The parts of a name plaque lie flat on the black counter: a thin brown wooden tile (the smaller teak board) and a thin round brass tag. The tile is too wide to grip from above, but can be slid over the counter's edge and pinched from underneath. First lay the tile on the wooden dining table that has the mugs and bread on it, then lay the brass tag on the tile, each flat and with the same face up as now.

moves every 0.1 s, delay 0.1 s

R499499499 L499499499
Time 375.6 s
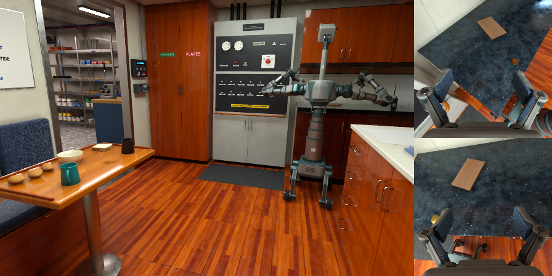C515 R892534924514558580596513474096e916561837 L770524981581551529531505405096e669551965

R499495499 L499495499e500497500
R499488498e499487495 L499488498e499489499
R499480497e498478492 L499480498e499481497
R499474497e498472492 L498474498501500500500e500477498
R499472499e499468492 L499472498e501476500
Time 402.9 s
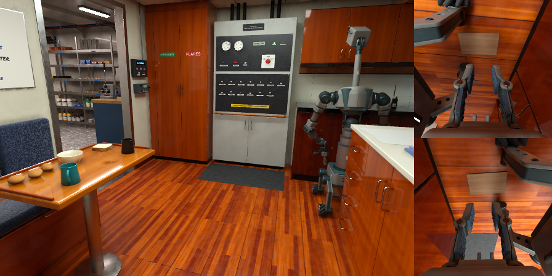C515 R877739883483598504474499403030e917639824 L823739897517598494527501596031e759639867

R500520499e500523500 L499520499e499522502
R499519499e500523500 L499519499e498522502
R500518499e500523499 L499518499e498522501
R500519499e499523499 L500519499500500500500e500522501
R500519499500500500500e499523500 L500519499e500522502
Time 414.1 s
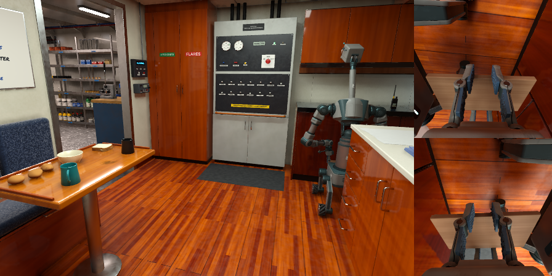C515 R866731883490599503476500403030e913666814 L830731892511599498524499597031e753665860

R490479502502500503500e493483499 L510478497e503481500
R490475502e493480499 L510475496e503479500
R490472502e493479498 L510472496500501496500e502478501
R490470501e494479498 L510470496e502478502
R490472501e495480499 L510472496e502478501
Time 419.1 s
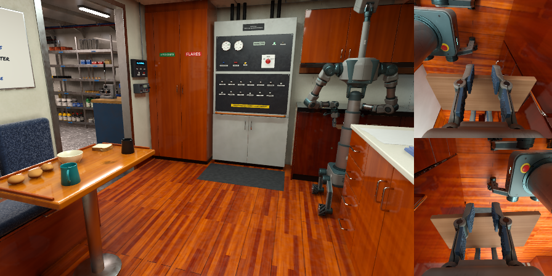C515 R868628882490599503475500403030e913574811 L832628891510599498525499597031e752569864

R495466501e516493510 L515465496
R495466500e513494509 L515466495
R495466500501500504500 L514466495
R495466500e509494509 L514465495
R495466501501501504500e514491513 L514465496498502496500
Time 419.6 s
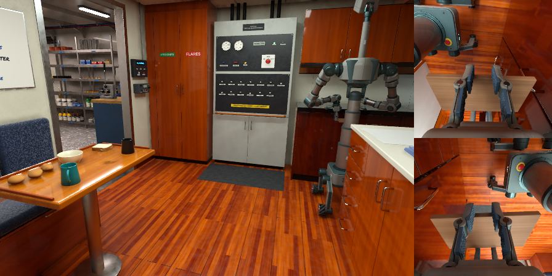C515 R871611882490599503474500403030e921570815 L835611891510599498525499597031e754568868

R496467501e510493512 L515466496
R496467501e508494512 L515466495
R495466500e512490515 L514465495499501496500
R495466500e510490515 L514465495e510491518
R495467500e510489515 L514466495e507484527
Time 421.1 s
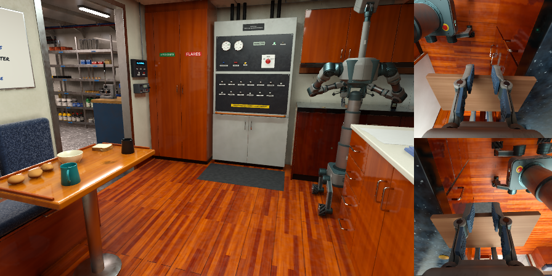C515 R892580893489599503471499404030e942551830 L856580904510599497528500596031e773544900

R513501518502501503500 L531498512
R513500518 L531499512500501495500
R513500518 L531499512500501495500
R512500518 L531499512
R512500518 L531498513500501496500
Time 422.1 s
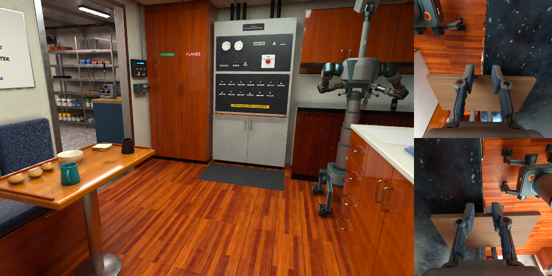C515 R916583912489599503469499405030e946544835 L881583923510599496530501595031e799535901

R511500518 L530498511500501495500
R509500516501500502500 L528498509
R501499510 L520496503
hold
L507495495
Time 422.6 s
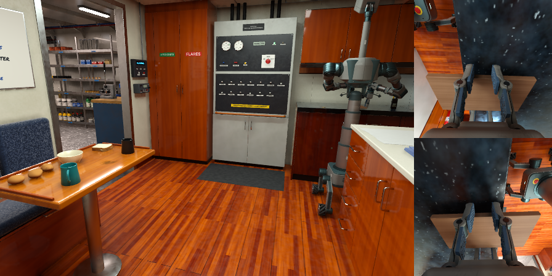C515 R924584918489599503468499405030e946542838 L889584929510599496531501595031e809531899

hold
L507496494
hold
L508497494
R490503502 L508501495
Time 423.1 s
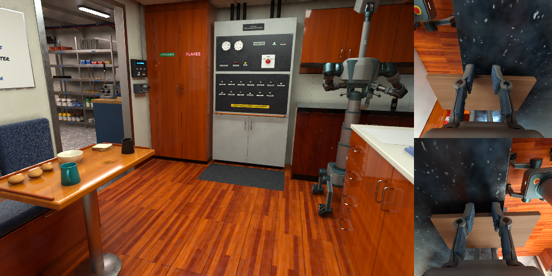C515 R924584918490599503468500405030e946542838 L889584929511599496531500595031e809531899

R490508502 L508506495
R489509502 L508507495
R489507502 L508506495
R489505501 L508503494
R490503501 L507501494
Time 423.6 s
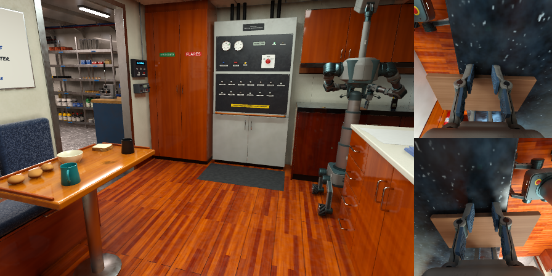C515 R924589918490599503468500405030e945543838 L889589930511599496531500595031e810532898

R493501500 L505499495
R496500499 L501499496
R500499497 L497498498
R505497496501500502500 L493496499
R508492495 L490491501
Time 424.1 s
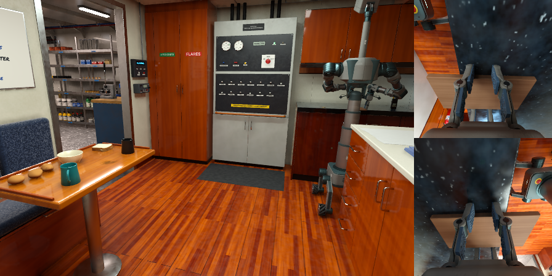C515 R925589918487599504469500405030e946543836 L888589930513599496531500595031e807533899

R507486496 L490486501
R505480497 L492481502
R503478498501499500515 L494478501500501500534
R501485497506496499500 L496481500502507501500
R499493497512494499500 L499486500504512502500
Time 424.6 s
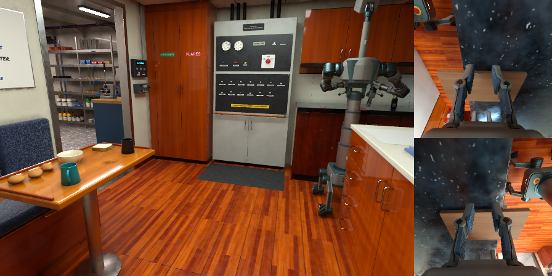C515 R928581917487599508471504404040e949540834 L885580931513599497535498594040e803531902

R499497496515492499500 L501489500504515502500
R498497497516491499500 L501489499504515502500
R497497497516492499500 L500490500505515502500
R497497497516492499500 L500490500505515502500
R498496498516492498500 L501489500505515501500
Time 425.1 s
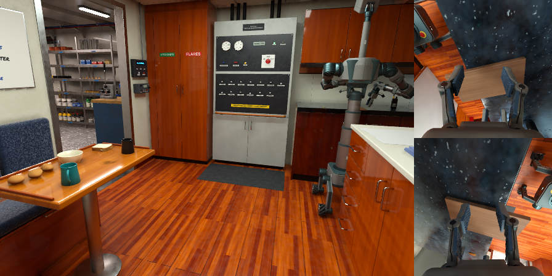C515 R928580915486593534486533407045e954541819 L886575931509600502560493580065e805527903

R497496498516492499500 L502490500504515501500
R497497497516492499500 L501491500504515502500
R497497497516491499500 L502491500505515502500
R497496497516491499500 L503491499505515501500
R497497497516492499500 L503491499505515501500
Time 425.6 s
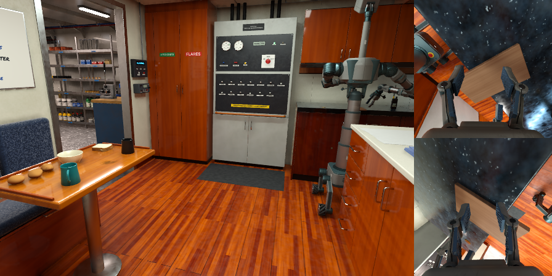C515 R927579914481579558501559419045e957540805 L888571931507599508580489559065e806523904

R497497497516492499500 L504492499505515502500
R497496497516492499500 L504493499504515502500
R496496497516492499500 L504494499504515502500
R496497495516493499500 L504494499505515501500e506492501
R493496488515496500500 L505494499505515501500e506491501
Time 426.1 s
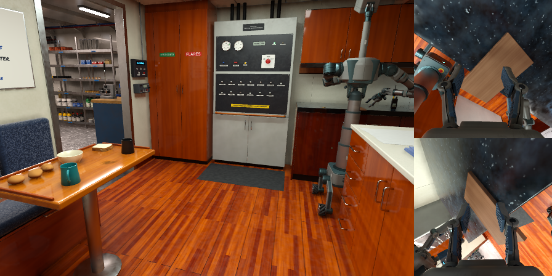C515 R926578913473560575513580441045e959538794 L891568931507599515594488532065e808519905

R488495481514499502500 L505494498505515502500
R485495475515501503500 L506494498505515501500
R482495471517502504500 L506495498504515501500
R481495470517501505500 L506496498504515502500
R481496470518501504500 L507495498505515502500
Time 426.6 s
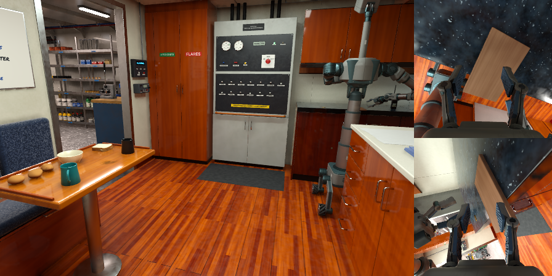C515 R919576900470534589508594466045e953540775 L895566931509597521599490503065e811516905

R481497472518502504500 L507495498505514501500
R481499473517502504500 L507496498504514501500
R483503479514506503500 L507496498504515501500
R485507486509510502500 L507496498505515502500
R487510490506514501500 L506496498505515502500
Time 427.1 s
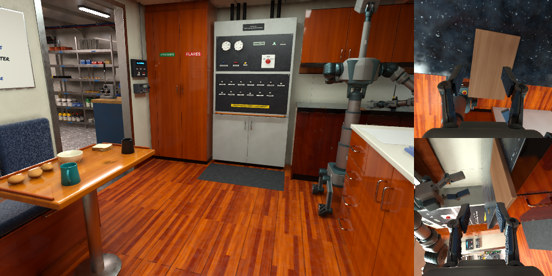C515 R911578887478508597501600492045e937549759 L900565930512596526597495475065e813514904

R488512492504517499500 L506495498505515501500
R488514494502518499500 L506495498505515501500
R488515495502518500500e424523494 L506496498504514501500
R488516496502518500500e431516500 L504497499502509501500
R489516496502518500500 L501498500501503500500
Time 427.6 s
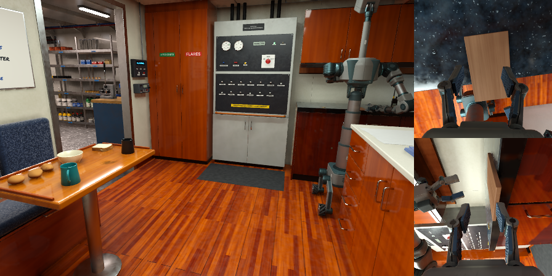C515 R905586884510503599500600497045e896564752 L903563929517594530587500451065e814512904

R489516495502517500500
R489514495502516500500
R493507497501510500500
hold
R500499499
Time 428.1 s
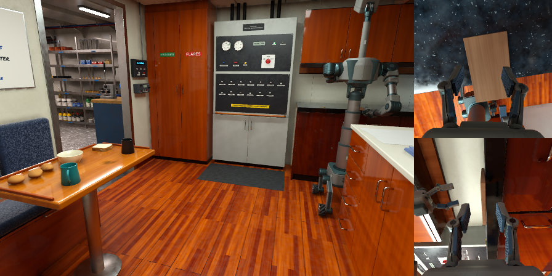C515 R901592883532500595500600500045e875566755 L903563930517594530587500451065e815512904

hold
hold
hold
L497498499
R498498499
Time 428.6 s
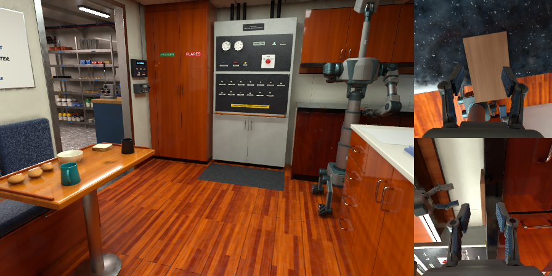C515 R901592882532500595500600500045e875566755 L903563930517594530587500451065e814512904

L498498499
hold
L498498499
hold
R496498506 L491499502
R492497518 L478502506499499501500
